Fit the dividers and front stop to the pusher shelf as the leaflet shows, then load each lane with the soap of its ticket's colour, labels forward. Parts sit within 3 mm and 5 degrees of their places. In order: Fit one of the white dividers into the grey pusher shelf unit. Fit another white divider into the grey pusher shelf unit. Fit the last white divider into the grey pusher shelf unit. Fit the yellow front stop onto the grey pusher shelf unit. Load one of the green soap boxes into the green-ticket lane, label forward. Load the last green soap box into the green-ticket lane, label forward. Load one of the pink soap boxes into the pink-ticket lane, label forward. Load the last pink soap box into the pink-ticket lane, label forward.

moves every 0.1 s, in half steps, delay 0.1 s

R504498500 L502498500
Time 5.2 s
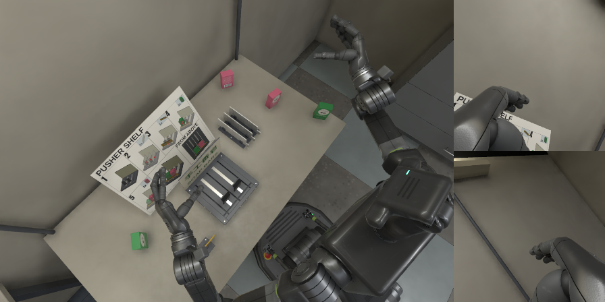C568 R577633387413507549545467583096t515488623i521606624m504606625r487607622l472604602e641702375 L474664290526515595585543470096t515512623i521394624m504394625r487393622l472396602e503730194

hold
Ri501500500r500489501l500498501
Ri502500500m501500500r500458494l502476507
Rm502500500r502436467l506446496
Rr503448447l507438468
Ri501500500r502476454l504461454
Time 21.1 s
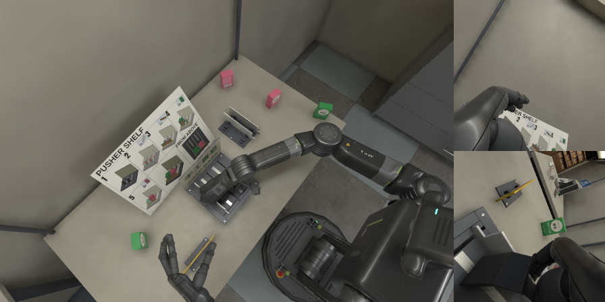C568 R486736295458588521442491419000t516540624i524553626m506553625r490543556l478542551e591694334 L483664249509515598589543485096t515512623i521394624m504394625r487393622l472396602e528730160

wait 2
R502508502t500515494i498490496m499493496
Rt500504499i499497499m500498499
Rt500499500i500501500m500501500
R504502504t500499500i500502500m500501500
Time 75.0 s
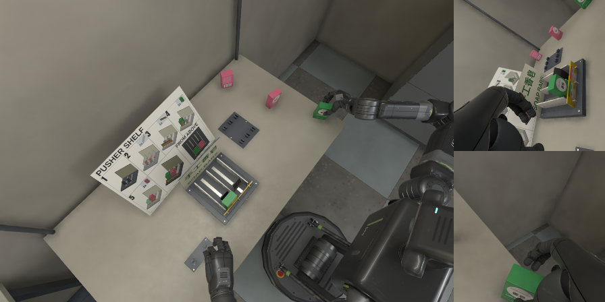C568 R614729389467594508523500597050t515514625i524579626m506580625r490541566l478539559e703685352 L498701242471590531489530405039t515481624i524426625m506426625r490460566l479461560e538668134

Rt500503500i500497500m500497500
Rt500505500i500495500m500495500
Rt500505500i500495500
Rt500505500i500494500m500495500
Rt500504500i500494500m500495500
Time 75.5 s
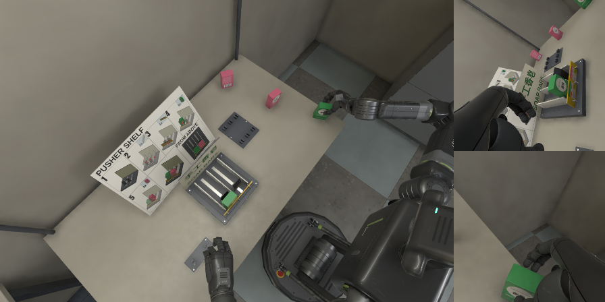C568 R614729389467594508523500597042t515518625i524575626m506576625r490541566l478539559e703685352 L497701242471590531489530405039t515481624i524426625m506426625r490460566l479461560e538668134

Rt500504500i500494500m500495500
Rt500504500i500494500m500495500
Rt500505500i500494500m500495500
Rt500505500i500494500m500495500
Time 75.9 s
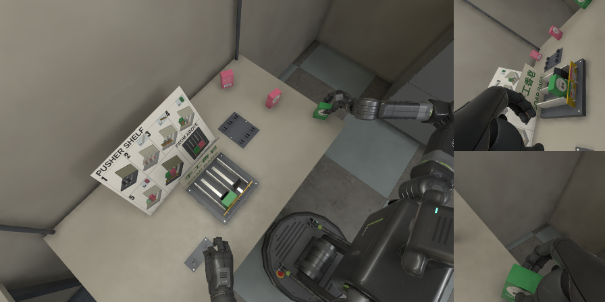C568 R614729389467594508523500597031t515523625i524568626m506570625r490541566l478539559e703685352 L497701242471590531489530405039t515481624i524426625m506426625r490460566l479461560e538668134

Rt500501500i500499500m500495500
Rt500503499i499497499m500499499
Rt501516495i498491497m500494497r500500499l501500499
R498496498t503530490i498485495m500488495r500500497l501500497
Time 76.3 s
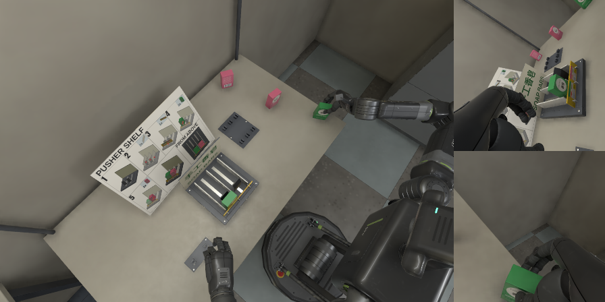C568 R614728389467594508523500597028t515523625i524566626m506566626r490541566l478539559e703685352 L498701242471590531489530405039t515481624i524426625m506426625r490460566l479461560e538668134

R492476488500498500500t504538485i497480493m500483493
R480456472502494500500r500500497
R460456444502486500500r500500497l501501497
R440468416502478502500
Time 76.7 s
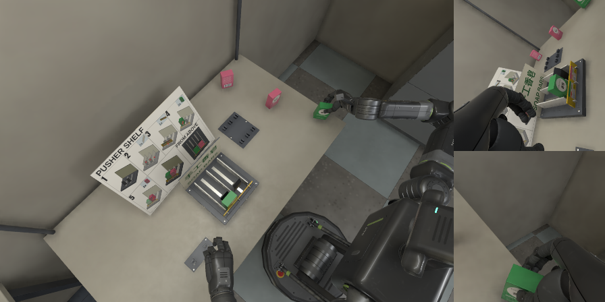C568 R612725387467594508521500598024t514526624i523565626m507566625r490540563l479539557e702684353 L498701242471590531489530405039t515481624i524426625m506426625r490460566l479461560e538668134

R430482400502474502500r500500497
R426484396504472502500r500501497l500500498
R428486398504474500500e424484538
R428484398502474500500t505536485i498480493r500501497l500500498
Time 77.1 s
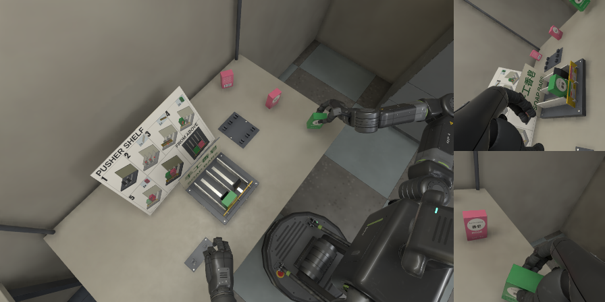C568 R600721370465593505506498600024t514527624i523565626m507566625r490541559l479540554e693683358 L497701242471590531489530405039t515481624i524426625m506426625r490460566l479461560e538668134

R430484398502474500500
R428486398502472500500
R428486396502472502500m498483492r500501499l500501499e386480525
R428484398502472502500e378476515
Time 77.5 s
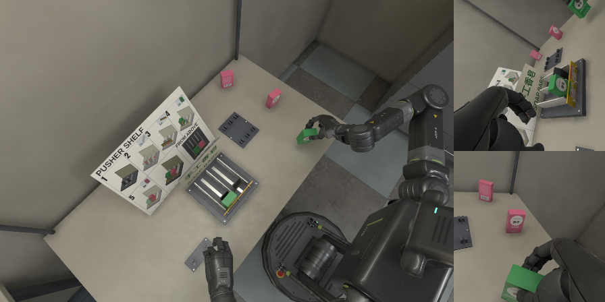C568 R587718351464593500489495599024t514526624i524565626m507566625r490541557l479540552e675680365 L497701242471590531489530405039t515481624i524426625m506426625r490460566l479461560e538668134

R430484398502474502500e374474507
R430484398502474500500
R430484398502474500500
R428484398502474502500
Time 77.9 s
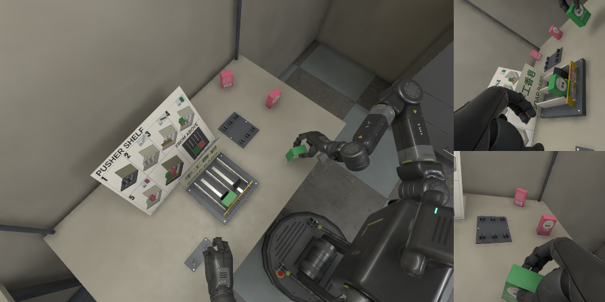C568 R573715331464593496472494596024t514526624i524565626m506566625r490542556l478541551e651676367 L497701242471590531489530405039t515481624i524426625m506426625r490460566l479461560e538668134

R430484398502474502500e378480469
R430484398502472502500e386478461
R430484398502472502500e392478452
R432484400502474502500e400482448
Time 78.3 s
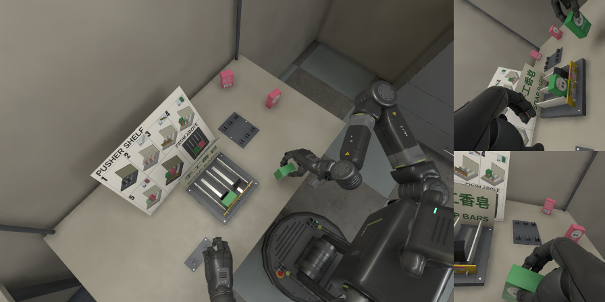C568 R559713311465593491456492589024t514526624i524565626m506566625r490542556l478541551e626672361 L497701242471590531489530405039t515481624i524426625m506426625r490460566l479461560e538668134

R430484400502474502500t506536485r499501499l500501500e406482442
R426484404502474502500
R416488414502472502500
R404490426502472502500
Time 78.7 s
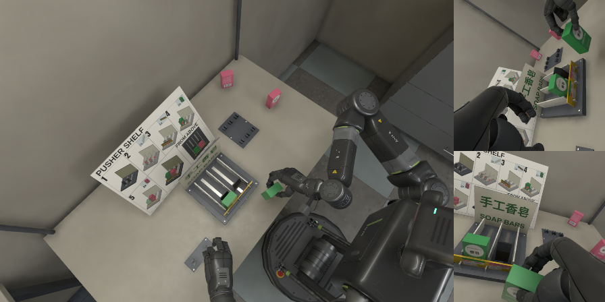C568 R545710292466593487441490580024t515526624i524565626m506565625r490543556l478542551e608669350 L497701242471590531489530405039t515481624i524426625m506426625r490460566l479461560e538668134

R392492446502472502500e450502456
R390498466502474504500e458504458
R408512490502480504500
R436524508
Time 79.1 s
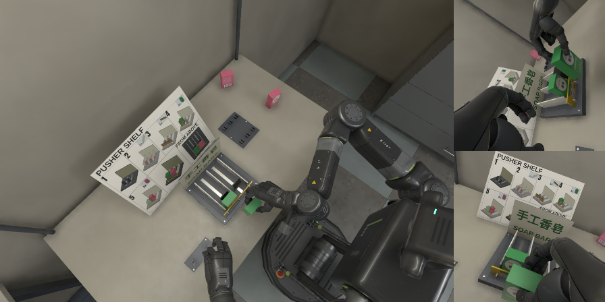C568 R525709280469593483428489568024t515526624i524565626m506565625r490543556l478542551e597669341 L497701242471590531489530405039t515481624i524426625m506426625r490460566l479461560e538668134

R466522514500496502500
hold
hold
hold
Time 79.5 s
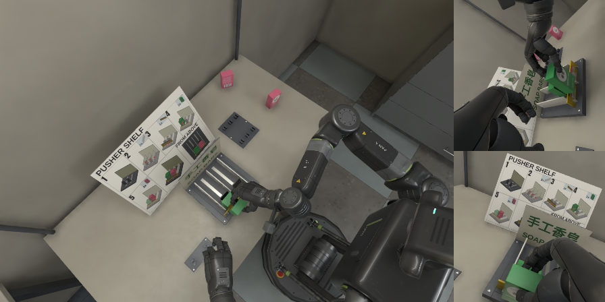C568 R516713281469593482425488564024t515526624i524565626m506565625r490543556l478542551e595672339 L497701242471590531489530405039t515481624i524426625m506426625r490460566l479461560e538668134

hold
hold
R504498502
R506496502
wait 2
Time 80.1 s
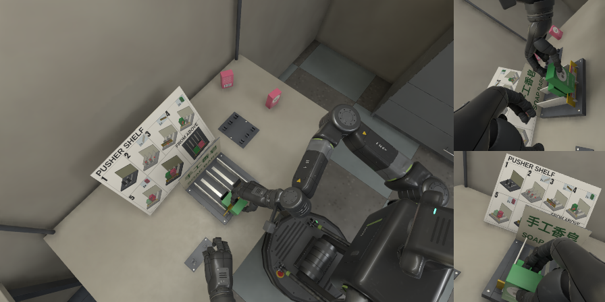C568 R516713281469593482425487565024t515526624i524565626m506565625r490543556l478542551e595672340 L497701242471590531489530405039t515481624i524426625m506426625r490460566l479461560e538668134

hold
R488498514500500502500
R472500530502500504500
R460502542502502506500
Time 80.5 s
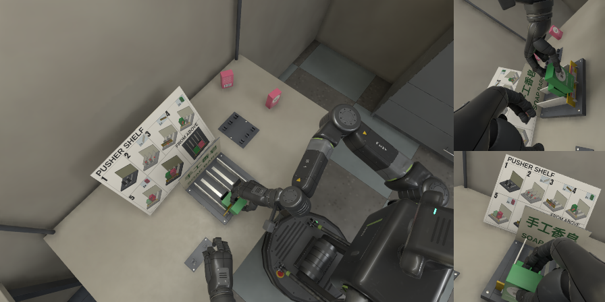C568 R515713282468593482425487565024t515526624i524565626m506565625r490543556l478542551e596672340 L497701242471590531489530405039t515481624i524426625m506426625r490460566l479461560e538668134

R456504544
R466514534500502504500e500512502
R480526522498502500500e498514500
R494522510494502496500e498510500
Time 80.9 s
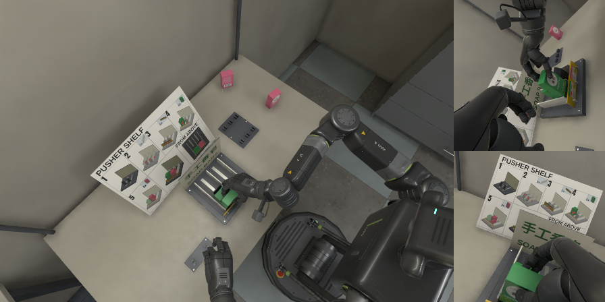C568 R508715289466592482425486565024t516526624i524565626m506565625r490543556l478542551e596675341 L497701242471590531489530405039t515481624i524426625m506426625r490460566l479461560e538668134

R500512504492502494500
R502500500492502492500
R504498498492500490500
R504498498492500490500
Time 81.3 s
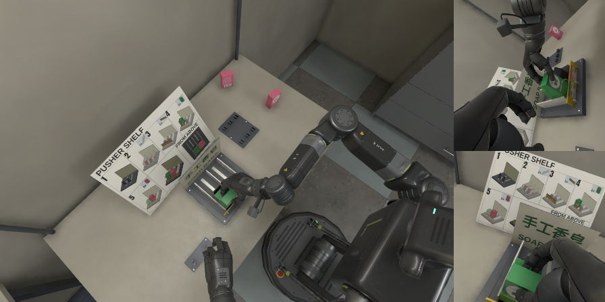C568 R508718289471593477425493566024t516527624i524565626m506565625r490543556l478542551e596677341 L497701242471590531489530405039t515481624i524426625m506426625r490460566l479461560e538668134

R504498500492500492500
hold
hold
R502498500
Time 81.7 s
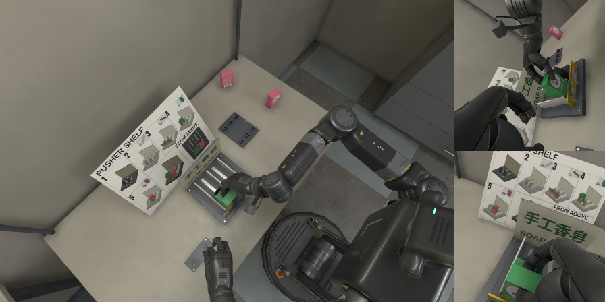C568 R508718289475593474425499566024t516526624i524565626m506565625r490543556l478542551e596677341 L497701242471590531489530405039t515481624i524426625m506426625r490460566l479461560e538668134

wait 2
Rt504536485m499484493
Rt502528490i498485495m499488495
Rt501510498i499495499m500496499
R502496502t500499500i500501500m501500500
Rt501499500i500502500m500501500
R502490500t501499500i500502500m500502500
R502472500t501499500i500503500m500503500
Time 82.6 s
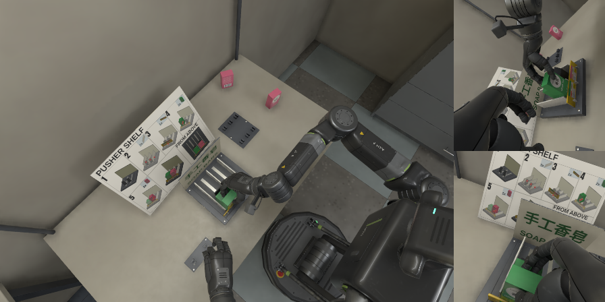C568 R508717289475593473425499566029t515523625i524567626m506567625r490543556l478542551e596677341 L497701242471590531489530405039t515481624i524426625m506426625r490460566l479461560e538668134

R502452498t500496500i500506500m500506500r500499501l500499501
R506450496t500495499i500507499m500507500r500499502l500500503
R510460486t499496499m500504500r500498506l500499504
R520476470500498498500t500499500r500499504l501498506e496478490
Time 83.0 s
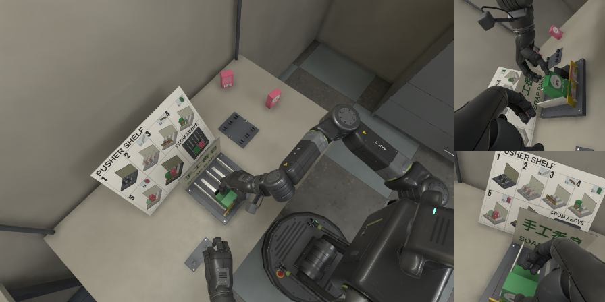C568 R508710289475593474425499566039t516519624i524573625m506573625r490542557l478542553e596674341 L497701242471590531489530405039t515481624i524426625m506426625r490460566l479461560e538668134

R528490458500496498500r501497504
R524512466t500501500r501498503l501499502
R514532484500498500500i500499500r500499503l500500502
R504542498
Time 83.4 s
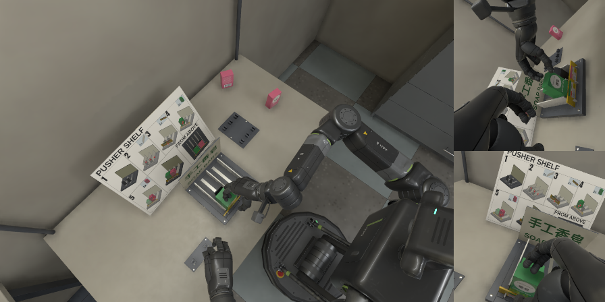C568 R512710282477593473424500565040t515519624i524574625m506573625r491539563l479539558e595671339 L497701242471590531489530405039t515481624i524426625m506426625r490460566l479461560e538668134

R502542502
R502534502m500501500r500501502l501500501
R502524502
R500514502m500502501
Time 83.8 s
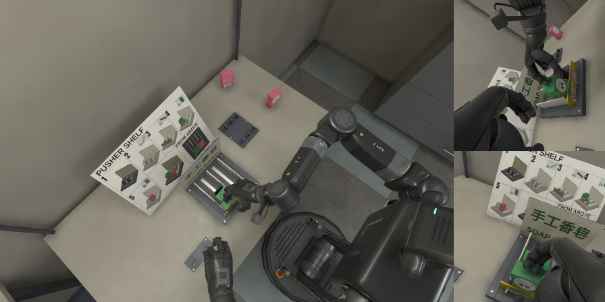C568 R512717282476593473424499565039t515519624i524573625m506572624r490540565l479540559e595676339 L497701242471590531489530405039t515481624i524426625m506426625r490460566l479461560e538668134

R496510504
hold
Rm500503502
Rm500505502
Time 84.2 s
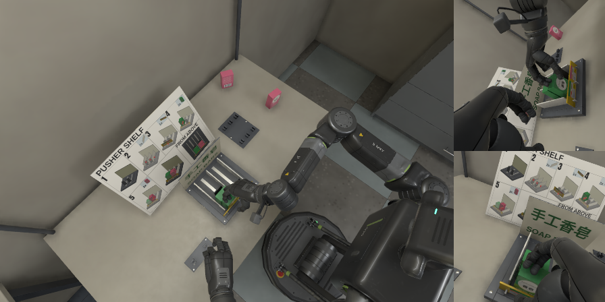C568 R511718283476593473424499565038t515519624i524573625m506571624r490540566l479540560e595677339 L497701242471590531489530405039t515481624i524426625m506426625r490460566l479461560e538668134

Rm500505503
Rm500506503
R500490504t500494501i500507501m500514503
R496466506t500489501i500512501m500522502e502476498
R486456522t500486500i500514500m500525500
R474464542502500498500m500509499
R472500550m500499499
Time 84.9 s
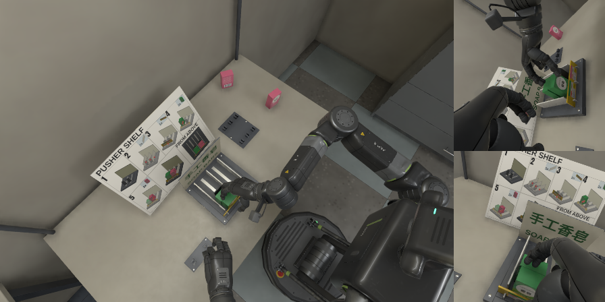C568 R510713284476593473424499565063t515510625i524584626m506591627r490540566l479540560e595674339 L497701242471590531489530405039t515481624i524426625m506426625r490460566l479461560e538668134

R478532538m500494499
R490552518
R498550504m500498500
R502534500
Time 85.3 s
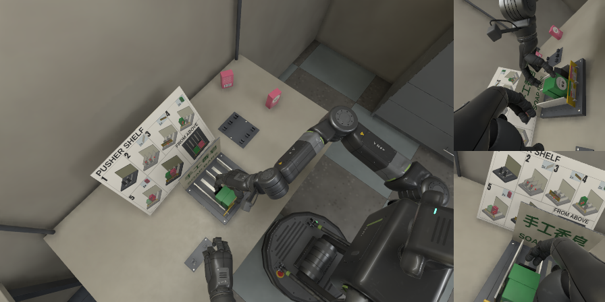C568 R506718291478594474424500565070t515505624i524588625m506590625r490540566l479540560e595677340 L497701242471590531489530405039t515481624i524426625m506426625r490460566l479461560e538668134

R504516500
R504504500
hold
hold
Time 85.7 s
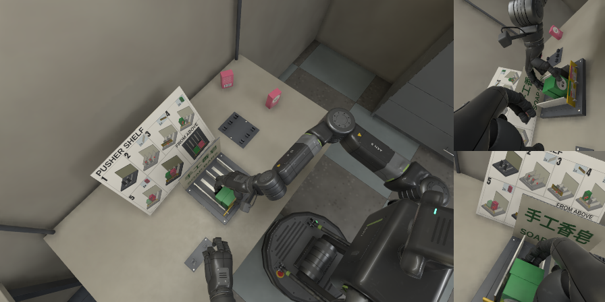C568 R505722291477594474424499565069t515505624i524589625m506589625r490540566l479540560e595680341 L497701242471590531489530405039t515481624i524426625m506426625r490460566l479461560e538668134

Rt500506500i499494500m500495500
hold
Rt500506500m500495500
Rt500505500i500495500m500495500
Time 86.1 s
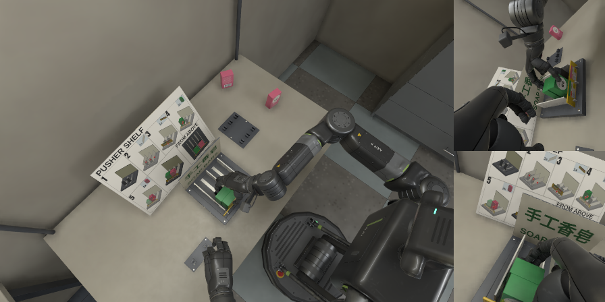C568 R505722291478594474424500565060t515509624i523584625m506584625r490540566l479540560e595680341 L497701242471590531489530405039t515481624i524426625m506426625r490460566l479461560e538668134

Rt500505500i501500500m500495500
Rt500503500i500499500m500499500
Rt500514499i499493500m500494499r500500499l500500498
Rt502527496i499486499m500487497r500500497
Rt503537491i499481497m499481495l500500497
Ri499481497r500500497
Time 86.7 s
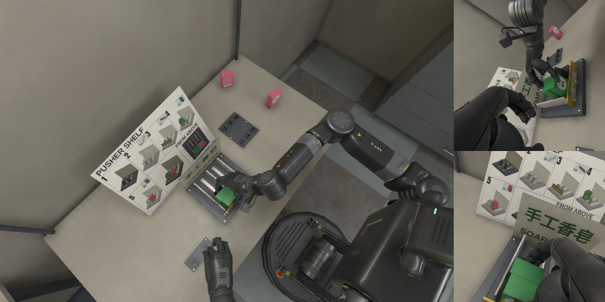C568 R505722291478594474424500565055t515513624i524582625m507582625r490540564l479540558e595680341 L497701242471590531489530405039t515481624i524426625m506426625r490460566l479461560e538668134

Rt503538490i498479497m499480495r500500497l501501498
Rr500500497l501501498
Rr500500497l501501498
Rr500500497l500500498
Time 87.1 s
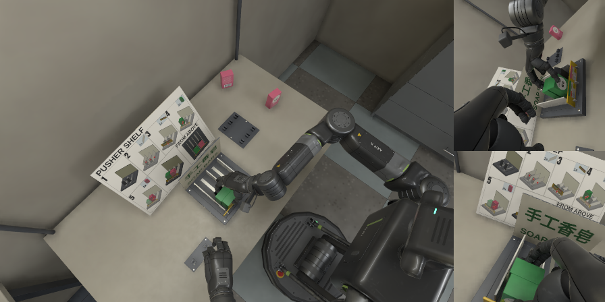C568 R505722291478594474424500565054t515513624i523582625m506582625r490540560l479541555e595680341 L497701242471590531489530405039t515481624i524426625m506426625r490460566l479461560e538668134

Rl500500498
Rr500501498l500500498
Rl500500498
Rr500501499l500501498
Rr499501499
Rl500501499
Rr499501499
Rr500501499
Rr500502499
hold
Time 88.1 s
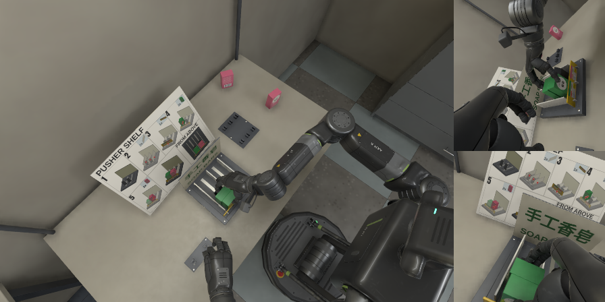C568 R505722291478594474424500565054t515513625i523582626m506582625r490543556l478542551e595680341 L497701242471590531489530405039t515481624i524426625m506426625r490460566l479461560e538668134

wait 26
R502494500
R500488498e496486494
R498486498
R498484498m500481495
R500492498
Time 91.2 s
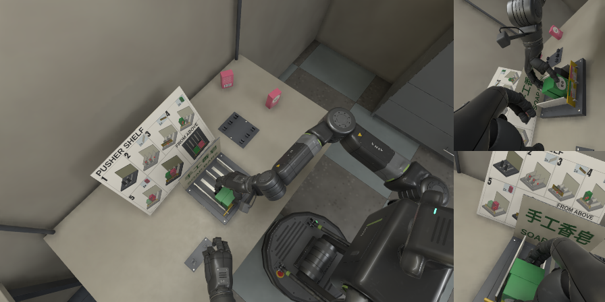C568 R505722291478594474424500565054t515513625i523581626m506582625r490543556l478542551e595678340 L497701242471590531489530405039t515481624i524426625m506426625r490460566l479461560e538668134

R500498500
R502506502
R504508502
R504506502
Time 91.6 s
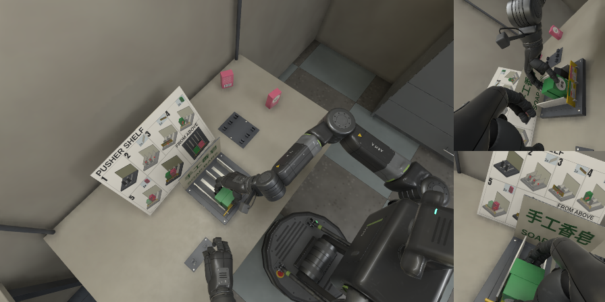C568 R505722291478594474424500565054t515513625i523581626m506581625r490543556l478542551e595678340 L497701242471590531489530405039t515481624i524426625m506426625r490460566l479461560e538668134

hold
hold
hold
hold
Rt504538489
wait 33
Rt504538490
hold
hold
Rm499481496
hold
Ri498480496
hold
Rm500481495
hold
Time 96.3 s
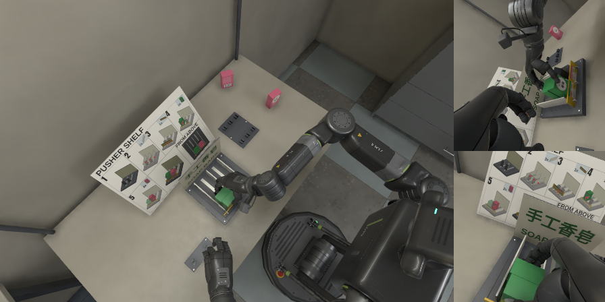C568 R505722291478594474424500565054t515513624i523582625m506582626r490543556l478542551e595679340 L497701242471590531489530405039t515481624i524426625m506426625r490460566l479461560e538668134

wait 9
Rt502526495i499487498m500488497
R502500500t500506500i500497500m500497500
Rt500499500i500501500m500501500
R504494500t500499500i500501500m500501500
R506470504t500499500i500502500m500502500
R514442516t500498500i500502500m500502500
R534438548502502500500t500492500i500507500m500506500r500499502l500499501
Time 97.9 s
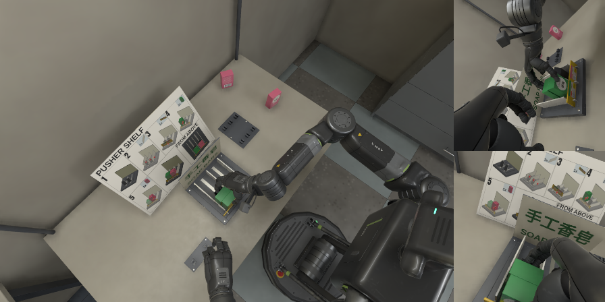C568 R505720291478594474424500565059t515510624i523584625m506584626r490543556l478542551e595679340 L497701242471590531489530405039t515481624i524426625m506426625r490460566l479461560e538668134

R558454580504504496500i500507500m500507500r500500504l501497503e558472552
R570470600504506496500t500495500i500504500m500504500r500499504l500499504e574480562
R572474606504504496500t500499500i500499500m500500499r500497504l500499503e584482562
R570480608504504496500t500501500r500497504l500501504
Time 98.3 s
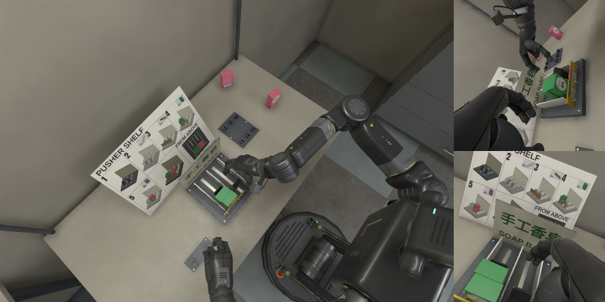C568 R515712306479595477426500567072t515503624i523590625m507590626r490542560l478540554e605673349 L497701242471590532489530405039t515481624i524426625m506426625r490460566l479461560e538668134

R566484610506504494500m500499500r500500503l501499505
R565490612504504494500t500501500r500501504
R559494614504504494500t500501500r500500502e584502538
R555500616504506496500r500500502e582502532
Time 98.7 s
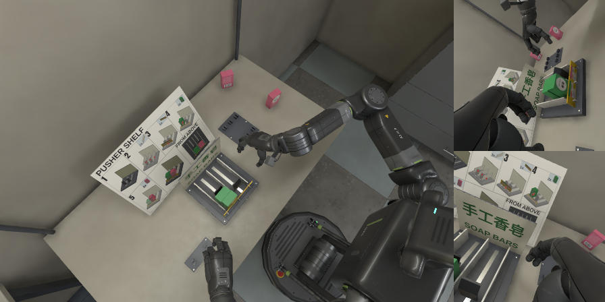C568 R528709327481596480427500569070t515504624i523588625m507589625r490541564l479539559e621673359 L497701242471590532489530405039t515481624i524426625m506426625r490460566l479461560e538668134

R553502618506506496500r500499501
R551504618504504496500
R549506618504504496500
R549508620504506496500
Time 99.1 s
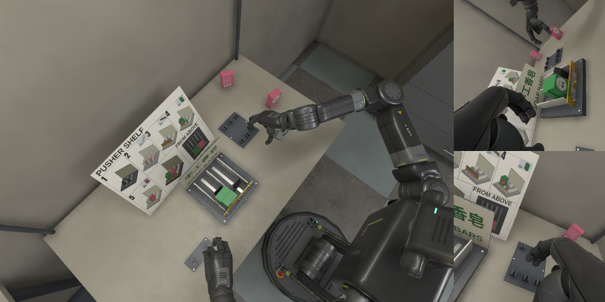C568 R537710349483597483429500571070t515504624i523588625m507589625r490540566l479539559e636674364 L497701242471590531489530405039t515481624i524426625m506426625r490460566l479461560e538668134

R549508620506506496500e558508510
R549506620506506496500e550502506
R549506620506504496500
R549506618504504496500
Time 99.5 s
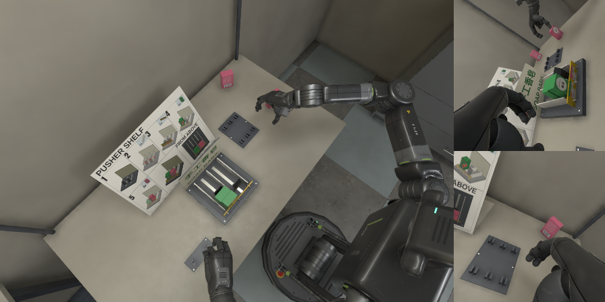C568 R546712372485598487432500573070t515504624i523588625m506589625r490540566l479539559e648676366 L497701242471590531489530405039t515481624i524426625m506426625r490460566l479461560e538668134

R551510618504504496500
R549506618504506496500
R547508614504506496500
R538516592504504496500e508504502
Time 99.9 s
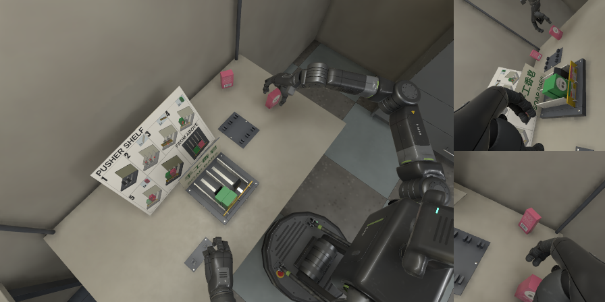C568 R555713395488599489434500575070t515504624i523588625m506589625r490540566l479539559e654678367 L497701242471590531489530405039t515481624i524426625m506426625r490460566l479461560e538667134

R528524562504502498500e506504502
R514518530
hold
hold
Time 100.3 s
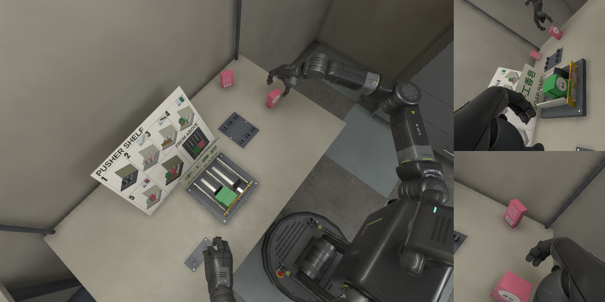C568 R559717406489599491435500576070t515504624i523588625m507589625r490540566l479539559e655680367 L497701242471590531489530405039t515481624i524426625m506426625r490460566l479461560e538668134

hold
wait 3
R500498498
hold
hold
